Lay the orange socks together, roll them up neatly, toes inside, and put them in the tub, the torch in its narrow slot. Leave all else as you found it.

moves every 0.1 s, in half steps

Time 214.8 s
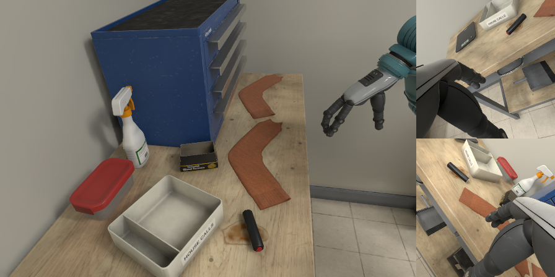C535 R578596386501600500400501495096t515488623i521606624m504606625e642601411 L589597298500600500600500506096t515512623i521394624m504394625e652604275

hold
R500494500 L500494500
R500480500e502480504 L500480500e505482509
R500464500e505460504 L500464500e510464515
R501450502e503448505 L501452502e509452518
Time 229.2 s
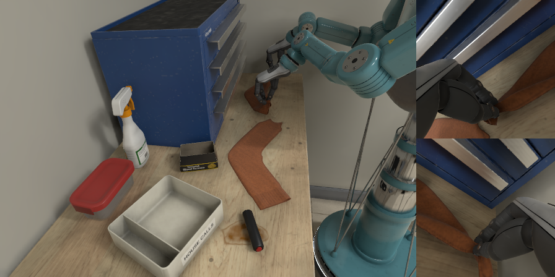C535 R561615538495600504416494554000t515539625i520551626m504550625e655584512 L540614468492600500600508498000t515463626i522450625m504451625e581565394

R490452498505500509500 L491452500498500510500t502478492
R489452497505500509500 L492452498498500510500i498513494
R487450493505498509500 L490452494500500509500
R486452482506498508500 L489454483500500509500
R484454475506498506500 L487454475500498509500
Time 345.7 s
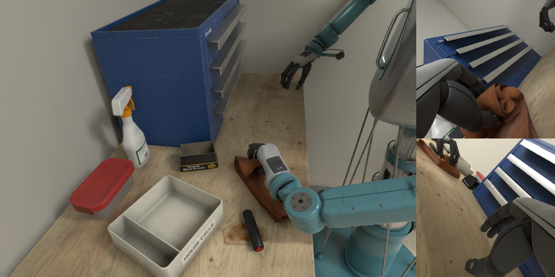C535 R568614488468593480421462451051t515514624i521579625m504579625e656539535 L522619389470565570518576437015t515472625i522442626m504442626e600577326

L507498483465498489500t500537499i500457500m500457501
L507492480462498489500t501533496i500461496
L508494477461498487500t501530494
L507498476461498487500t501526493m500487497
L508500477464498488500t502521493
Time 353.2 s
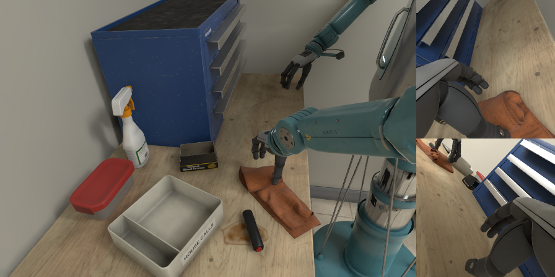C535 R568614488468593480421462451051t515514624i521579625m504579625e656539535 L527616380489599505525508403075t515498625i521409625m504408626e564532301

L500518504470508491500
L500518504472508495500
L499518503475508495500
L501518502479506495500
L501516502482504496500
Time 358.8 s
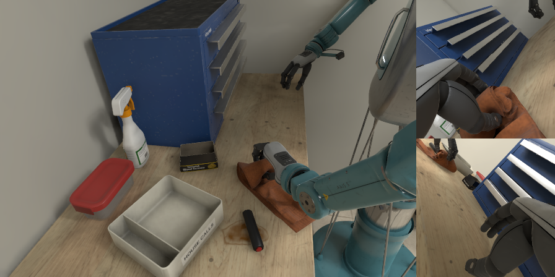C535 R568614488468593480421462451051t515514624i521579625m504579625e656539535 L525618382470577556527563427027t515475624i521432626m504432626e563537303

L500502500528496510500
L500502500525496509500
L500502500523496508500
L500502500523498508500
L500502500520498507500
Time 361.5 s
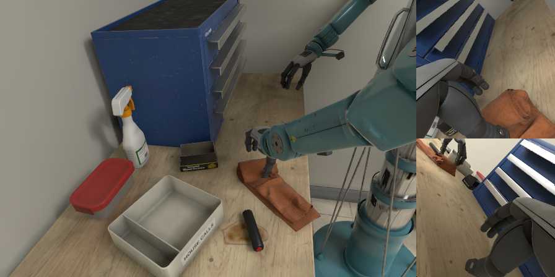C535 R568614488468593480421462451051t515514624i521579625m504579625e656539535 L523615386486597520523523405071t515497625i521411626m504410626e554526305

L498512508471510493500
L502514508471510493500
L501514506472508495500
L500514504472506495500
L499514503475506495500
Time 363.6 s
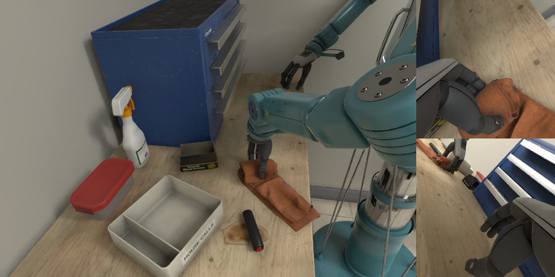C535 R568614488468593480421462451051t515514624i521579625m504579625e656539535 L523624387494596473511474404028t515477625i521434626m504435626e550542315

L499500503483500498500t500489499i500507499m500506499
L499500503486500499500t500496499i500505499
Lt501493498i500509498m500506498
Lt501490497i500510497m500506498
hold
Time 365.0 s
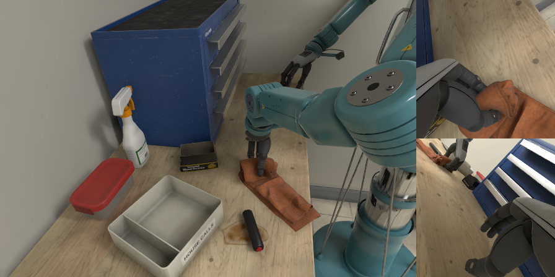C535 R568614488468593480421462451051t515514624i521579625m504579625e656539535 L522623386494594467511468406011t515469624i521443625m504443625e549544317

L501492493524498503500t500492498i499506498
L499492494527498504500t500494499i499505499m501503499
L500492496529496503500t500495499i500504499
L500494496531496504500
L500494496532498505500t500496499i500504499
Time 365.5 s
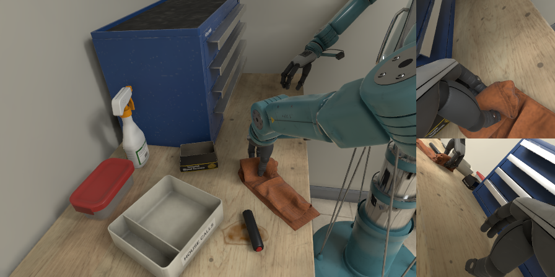C535 R568614488468593480421462451051t515514624i521579625m504579625e656539535 L522621386492599491514492401012t515470624i521443626m505444625e551535310

L502494495530498505500i500503499m500502499
L501494497524498503500t500497499
L502496499519498501500
L502498499517498502500t500497500i500502500
L502500499517498502500
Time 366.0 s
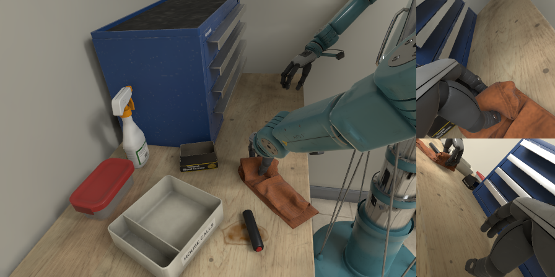C535 R568614488468593480421462451051t515514624i521579625m504579625e656539535 L523620386489599512516513402013t515471624i522443626m505444625e552529308

L501500497517498502500i499503499e525518487
L500498500518498504500t500496499e536530483
L499496498521498505500m500502500e547538482
L501496497523498506500e567556482
L500496496529496507500e593578487
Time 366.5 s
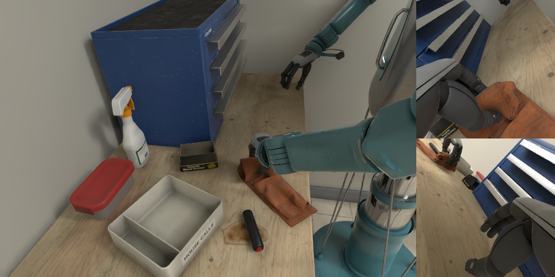C535 R568614488468593480421462451051t515514624i521579625m504579625e656539535 L522619386486595528517531406012t515471625i521444626m505444626e563538303

L500498491533494507500e603590497
L500498491536494508500e600590512
L500498496534496509500e590586529
L501498497532496510500e575576539
L501500497532496508500e559566543
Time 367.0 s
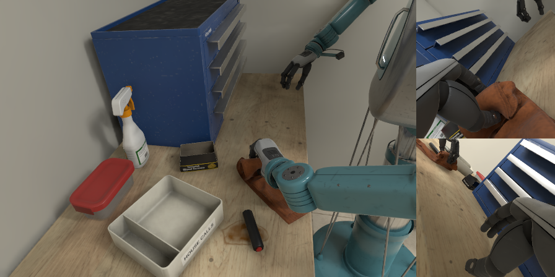C535 R568614488468593480421462451051t515514624i521579625m504579625e656539535 L522618385478581555518558421012t515471625i521444626m504444626e587560307

L501500497531496506500e546560548
L501502497530496505500e534552547
L501502497528496505500e522542545
L499502498525498505500e515538544
L502502499522498504500e509532543
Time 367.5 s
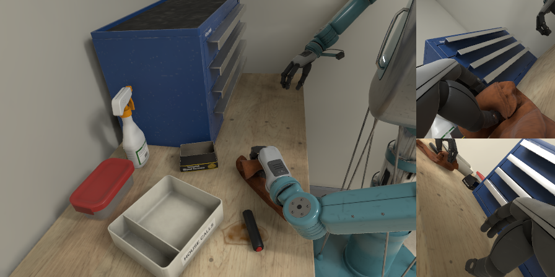C535 R568614488468593480421462451051t515514624i521579625m504579625e656539535 L522618385473563573516578439012t515471625i521444626m504444626e595572319

L502502499515498503500e504522529
L500500500508500502500
hold
L500500500500500500500
hold
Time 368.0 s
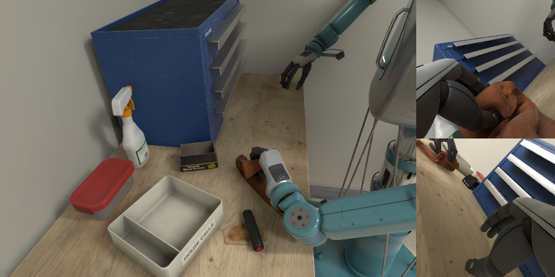C535 R568614488468593480421462451051t515514624i521579625m504579625e656539535 L522618385471557577515582445012t515471625i521444626m504444626e596575323

L501500497497498499500i500502500
L502500495484498495500t501499500i500499500m500499499
L504500491473496492500t501501500i500493500m500493500
L507496492465494489500t500503500i500490500m500489500
L505492493465492489500i500490499m500490499
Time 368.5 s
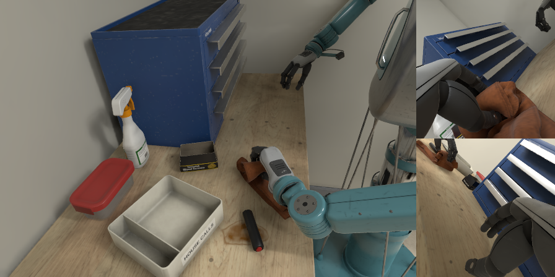C535 R568614488468593480421462451051t515514624i521579625m504579625e656539535 L523618383473570566521571433020t515472625i521437626m504438626e598570316

L503492496467492488500t500503499
L503496496469494489500t500501500i500498500m500498500e473442446
L502498499481496494500
L502500499492498498500
hold
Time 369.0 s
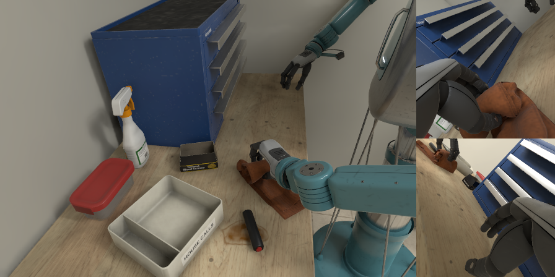C535 R568614488468593480421462451051t515514624i521579625m504579625e656539535 L524618382475584548529553421028t515475625i521432626m504432626e595559306

hold
hold
hold
L499496498488498495500t500504500i500496500m500495500
L500494496475494491500t500510500i500490500m500490500
L502494492468492487500t500515500i500485500m500485500
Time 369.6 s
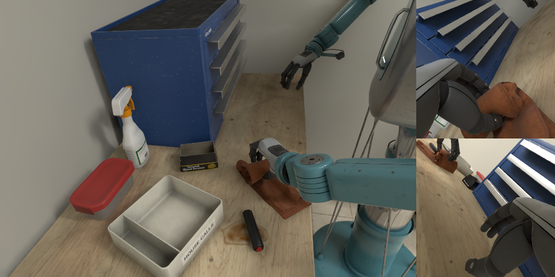C535 R568614488468593480421462451051t515514624i521579625m504579625e656539535 L524617381477589539532545417036t515478625i521428626m504427626e589552302

L508496489470490487500t500517500i500483500m500483500
L510498488473490487500t500518500i500482500m500483500
L511500487476492490500t500518500i500483500m500483500
L509502486479490491500
L510504488483490493500i500495499e439446526
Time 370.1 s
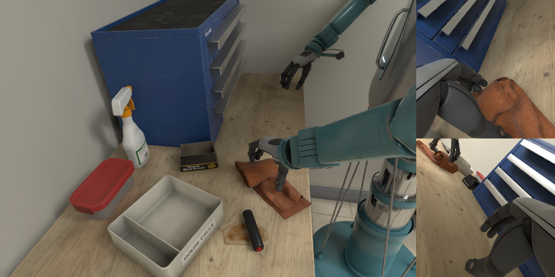C535 R568614488468593480421462451051t515514624i521579625m504579625e656539535 L527617377485598516543521412089t515505625i521401626m504402626e560524301

L509504491491492496500
L507504492
L505508493503498501500e507508496
L501512497506500503500e512516496
L500512500506500503500
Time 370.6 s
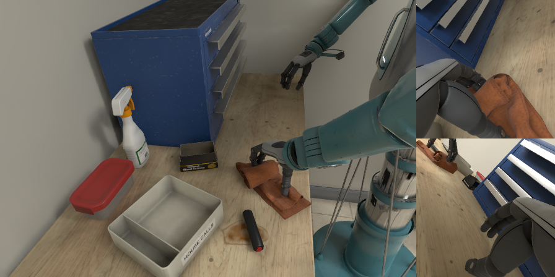C535 R568614488468593480421462451051t515514624i521579625m504579625e656539535 L528619375485598513547519414092t515507625i521400625m504400626e558523302

L501508502506500503500
L502506499
hold
hold
hold
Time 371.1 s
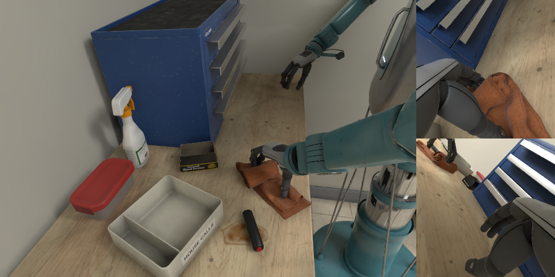C535 R568614488468593480421462451051t515514624i521579625m504579625e656539535 L528620375484597516547522414091t515506625i521400625m504400626e562526300

hold
hold
L504500495507498505500t500496499i500507500m500504499
L507500487514496509500t500491499i500512500m500510499
L510500481516496509500t500490500i500512500m500511500
L509500479516498509500t500489500i500512500m500512500e677612505
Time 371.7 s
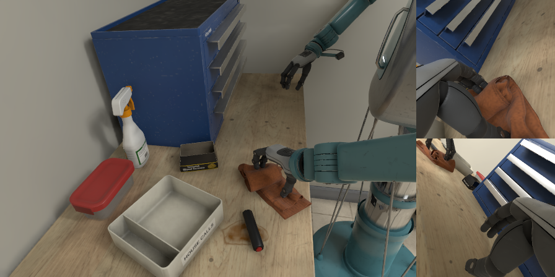C535 R568614488468593480421462451051t515514624i521579625m504579625e656539535 L529620373479595523547531417074t515498624i521411625m504409625e581537296

L508500482516500509500t500488500i500513500m500512500e666612534
L508500482520500512500t500489500i500512500m500512500e644602561
L512502480523500513500t500490500i500512500m500512500
L515504481525500514500t500490500i500505500m500511500
L514506484524500515500t500490500i500505500m500505500
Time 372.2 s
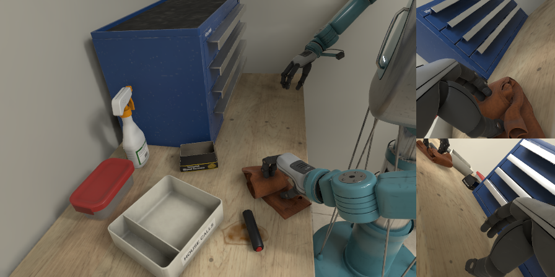C535 R568614488468593480421462451051t515514624i521579625m504579625e656539535 L532620368469586540543550425040t515483625i521428625m504427625e615561309

L509506486520500512500t500501500i500501500m499500500
L506504490516500509500t501498499i500506499m500502499
L503502494510500506500t500498500i500502500m500502500
Lt500497500m500501500
Lt500493499i500503500m500501500
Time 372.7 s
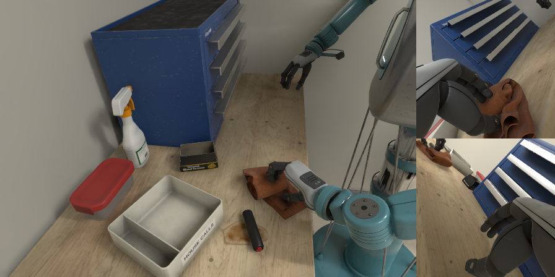C535 R568614488468593480421462451051t515514624i521579625m504579625e656539535 L533621367463578550539562432030t515476624i521432625m504430625e620567317

Lt500499500i501500500m500500501
Li500499500m500501500
hold
Lt500501500
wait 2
L499492503503502501500t500506500i500494500m500494500
L496484505502504499500t500511500i500488500m500488500
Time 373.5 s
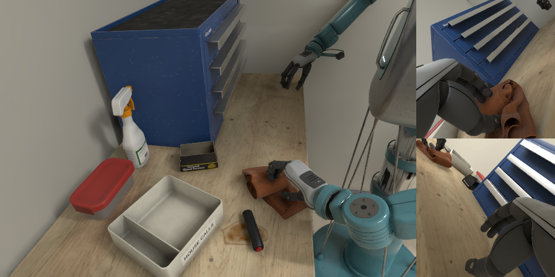C535 R568614488468593480421462451051t515514624i521579625m504579625e656539535 L533620367464578551538563432036t515479624i521427625m504427625e620567317

L491480509493506495500t500516500i500484500m500484500
L490480512481508490500t500518500i500483500m500483500
L489480517475510486500t500519500i500483500m500483500
L486482521471510484500t501515500i500484500m500483500e421430424
L484486525466510484500t500512500
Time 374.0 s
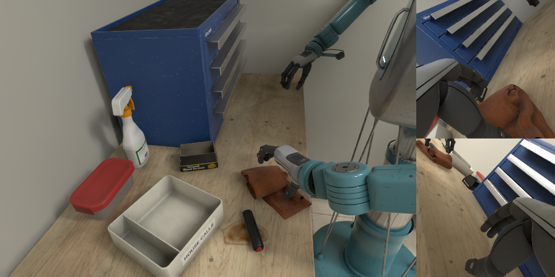C535 R568614488468593480422462451051t515514624i521579625m504579625e656539535 L530615371476590537538543418090t515505624i521400626m504401626e608556304

L485492526465510485500e364398437
L487496527467510486500i500499500e359404465
L492498527470510487500e379432490
L495502521473508487500e430480508
L493506513475504491500e469512514
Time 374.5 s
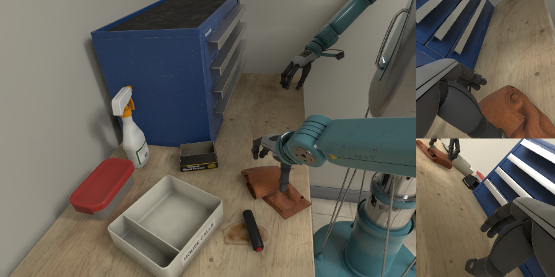C535 R568614488468593480421462451051t515514624i521579625m504579625e656539535 L528615376489599511534514407096t515509624i521398626m504397625e578538297

L496504505484500495500
hold
hold
hold
L499506503495502498500
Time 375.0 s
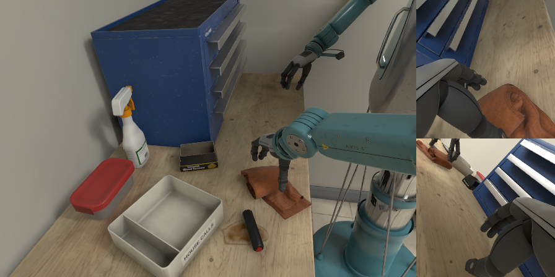C535 R568614488468593480421462451051t515514624i521579625m504579625e656539535 L528616376491599506534509406096t515509624i521398626m504397625e577540298

L497512504487504498500
L496516505485504497500
L497518506482504496500
L498518505481504494500
L497518506481504494500
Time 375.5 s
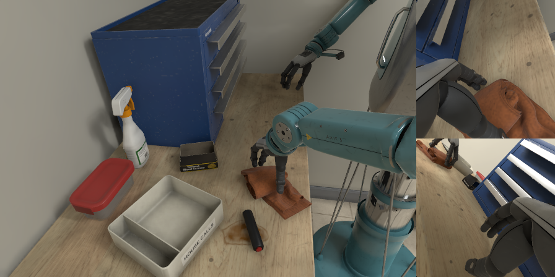C535 R568614488468593480421462451051t515514624i521579625m504579625e656539535 L527620377495599491530493405096t515509624i521398626m504397625e572544302

L497518504482504496500
L498514505487504498500
L499508503492502498500
hold
hold
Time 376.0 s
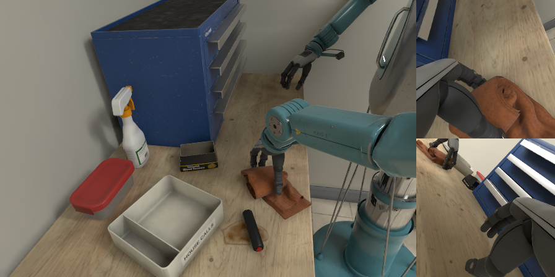C535 R568614488468593480421462451051t515514624i521579625m504579625e656539535 L527623377496598482528484405096t515509624i521398626m504397625e568547305

hold
L504502498t500493501i500503500m500506500
L507502496t500487501i500509500m500511500
L506502494498500501500t500487500m500512500
L503502494t500490500i500506499m500512500
L503502496496500500500t500491500i500507499m500512500
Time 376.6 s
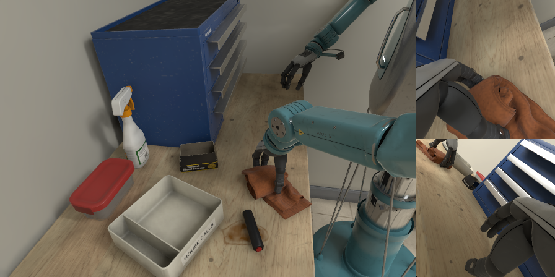C535 R568614488468593480421462451051t515514624i521579625m504579625e656539535 L528623376496598482528484405071t515495625i521408626m504410625e569547304

L501502497494500497500t500488500i500510500m500512500
L501502497491500496500t500489500i500510500m500512500
L500502496489500497500t500491500i500511500m500512500
L499502498484502495500t500491500i500511500m500512500
L501502502481500494500t500491500i500512500m500512500
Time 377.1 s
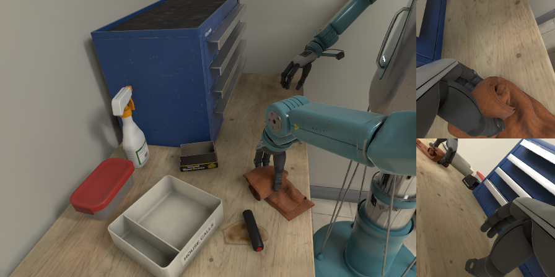C535 R568614488468593480421462451051t515514624i521579625m504579625e656539535 L528623375499596473527475407041t515481625i521422626m504429626e567548307

L499502503481500494500t500490500i500513500m500512500
L501502502485500497500t500489500i500513500m500506500
L500502500492500498500t500497499i500504499m500501499
L500500500t501492498i500504499m500504499
Lt501488497i500507498m500508498
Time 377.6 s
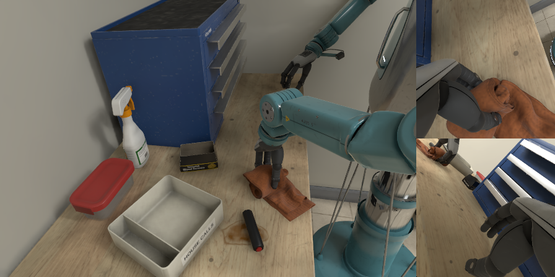C535 R568614488468593480421462451051t515514624i521579625m504579625e656539535 L528623375501593463527464410022t515473625i521435625m504437625e564551310

Lt501485496i500509498
Lt501488497
hold
hold
Lt501489497m501505498
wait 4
L500496500508500502500
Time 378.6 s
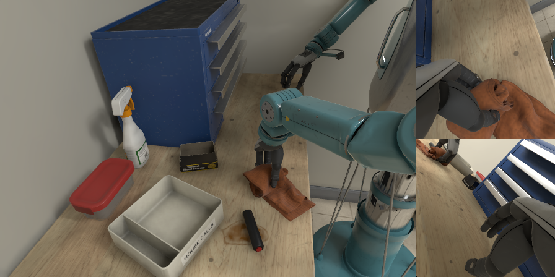C535 R568614488468593480421462451051t515514624i521579625m504579625e656539535 L528623375501593464527465410014t515469624i521439625m505441625e564551310

L499494498516498505500
L501492497522498507500
L501492497524498507500
L499492498527498508500
L499492498530496509500
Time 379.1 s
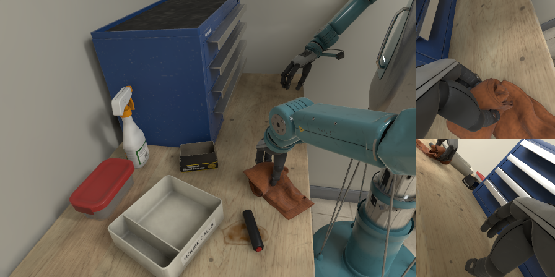C535 R568614488468593480421462451051t515514624i521579625m504579625e656539534 L528621376496599485530486405014t515468624i521439625m505441625e569545304

L499494498531496511500
L499494498531496511500
L498494501533496512500
L498496501533496512500
L499496503533496512500
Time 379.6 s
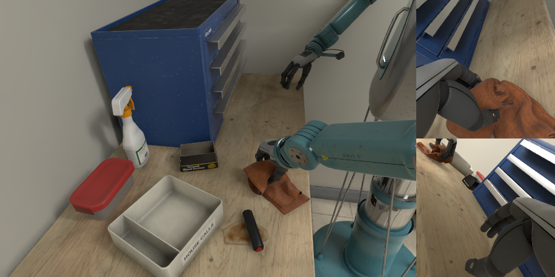C535 R568614488468593480421462451051t515514624i521579625m504579625e656539534 L528620377486598513533517407013t515468624i521439625m505441625e574538299

L496498502534496513500e407416516
L492498498533494514500t501490497e421442522
L495494498534496513500
L499494503536496512500
L500496504536496512500i500506498
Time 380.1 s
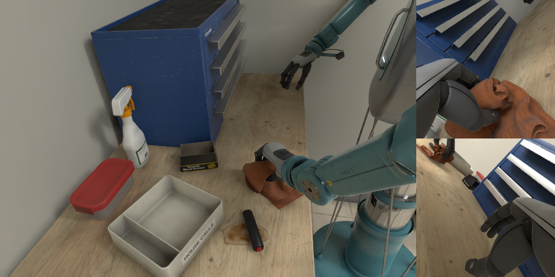C535 R568614488468593480421462451051t515514624i521579625m504579625e656539535 L526619378474587541533548419012t515467624i521439625m505441625e562529301

L500498504533496512500
L497498504531496511500
L497498504529498512500
L498500501529498512500
L500502500528498510500
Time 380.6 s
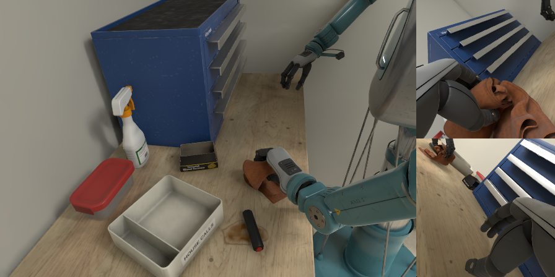C535 R568614488468593480421462451051t515514624i521579625m504579625e656539535 L525618379465570563529571436012t515467623i521439625m505441625e569541302

L500502500525500509500
L498502501522500511500
L498502501518500508500
L501502502512500505500
hold
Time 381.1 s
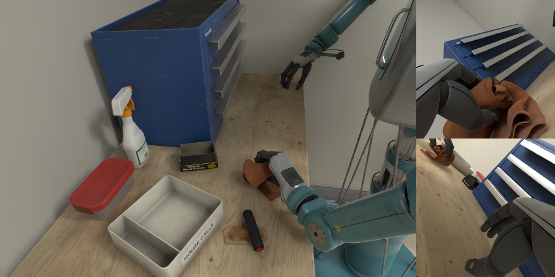C535 R568614488468593480421462451051t515514624i521579625m504579625e656539535 L525618380461557573523582448012t515467623i521439625m505441625e572551305

L500500500
hold
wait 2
L502498495487498493500
L504496491475498486500t501495499i500502499m500502499
L504494491466498484500t500503500i500496500m499495499
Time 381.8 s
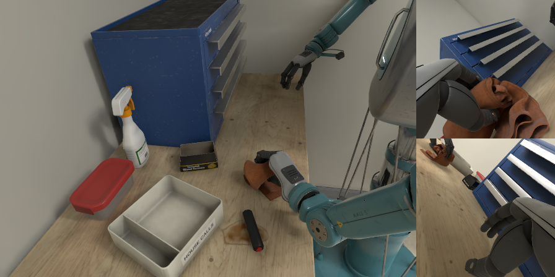C535 R568614488468593480421462451051t515514624i521579625m504579625e656539535 L526618379463565567528576442012t515467624i521439625m505441625e571546303

L504494491466498484500t500508501i500492501m499491500
L503496494466498484500t500508501i500493501m500491500
L503498496469498485500t500507500i500494500m500493500
L502498499481500490500i500498500m500498500
L503500501t500501500
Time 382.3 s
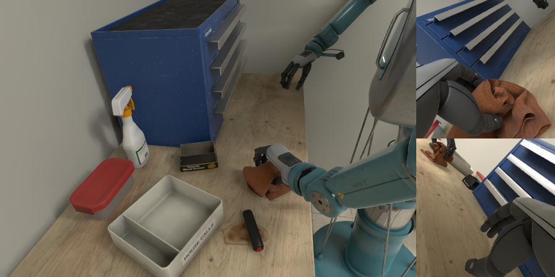C535 R568614488468593480421462451051t515514624i521579625m504579625e656539535 L527617377472584546537554424033t515477624i521430625m504430625e564531300

L500500500t500499500i500501500
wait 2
Lt500499500
hold
Lt500502500i500498500m500497500
L501498497488498495500t500508500i500492500m500492500
L502496495476498490500t500513500i500487500m500487500e458448511
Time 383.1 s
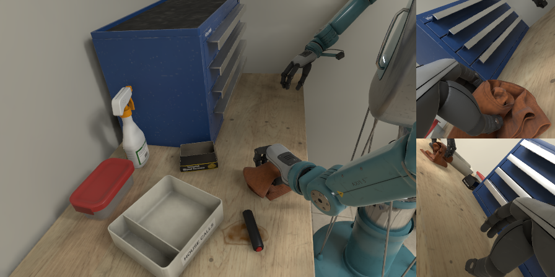C535 R568614488468593480421462451051t515514624i521579625m504579625e656539535 L527617376473586544538551423037t515479624i521427625m504427625e564530300

L505494493469498485500t500517500i500483500m500484500e433428527
L506496490467498486500t500518500i500482500m500482500e425426538
L509500486469498485500t500515500i500486500m500485500e440440537
L509504484475498486500m500491500e458454532
L508504485481498490500
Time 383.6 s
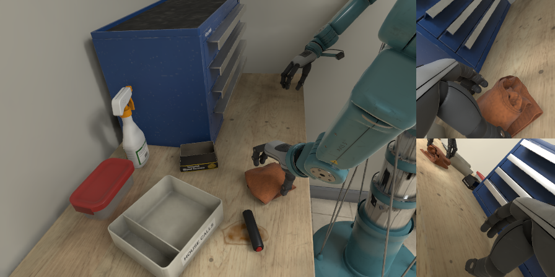C535 R568614488468593480421462451051t515514624i521579625m504579625e656539535 L529617372484597519544524414084t515502624i521404626m504404626e549514308

L507506487487498493500
L504508491497498499500
L503512496509498504500
L503516496514500506500
L501516497515500508500e539542472
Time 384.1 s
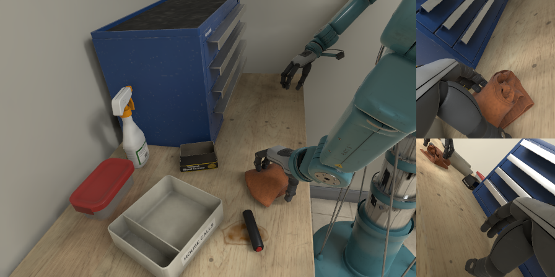C535 R568614488468593480421462451051t515514624i521579625m504579625e656539535 L530620370484597519545525414085t515504624i521403626m504403626e551516307

Le530528479
hold
hold
hold
hold
hold
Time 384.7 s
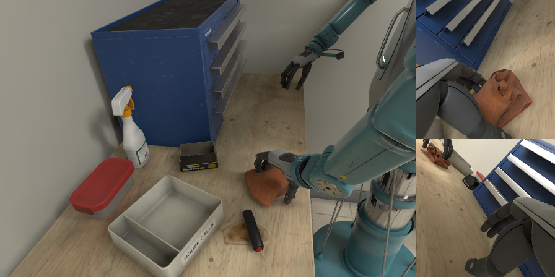C535 R568614488468593480421462451051t515514624i521579625m504579625e656539535 L530621370482596523545529415085t515504624i521403626m504403626e554520304

L503502494507500505500t500495500i500504500m500504500
L508502485514500509500t500490500i500510500m500510500
L511502478519500510500t500489500i500511500m500511500
L513500477524500512500t500489500i500511500m500512500
L514500475528500514500t500489500i500511500m500512500
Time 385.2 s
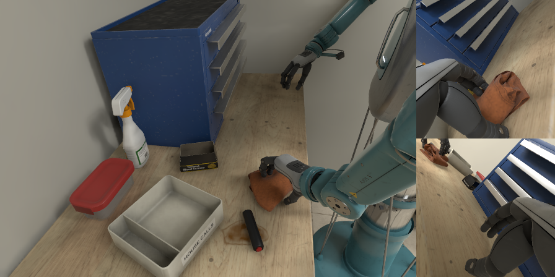C535 R568614488468593480421462451051t515514624i521579625m504579625e656539535 L532621367475590535542543420063t515492625i521415626m504414626e558523302

L515502474529500516500t500490500i500511500m500512500
L515504474528500514500t500490500i500511500m500511500
L515504476525500514500t500491500i500506500m500506500
L511504483519500510500t500501500m500501500
L509502486513500507500t500496499i500506499m500504499
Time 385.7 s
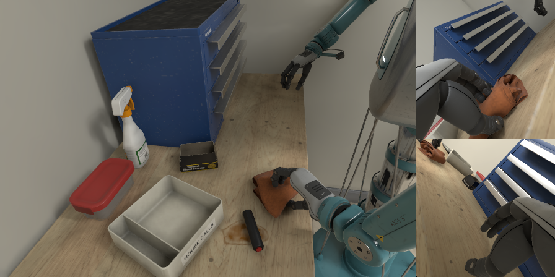C535 R568614488468593480421462451051t515514624i521579625m504579625e656539535 L535621362465576555535565433037t515479625i521428626m504428626e569534299

L503502494506500503500t501491498i499509498m500506498
Lt501488498i499509498m500507499
Li500507499
Lt500497500i500503500m500503500
Lt499501500
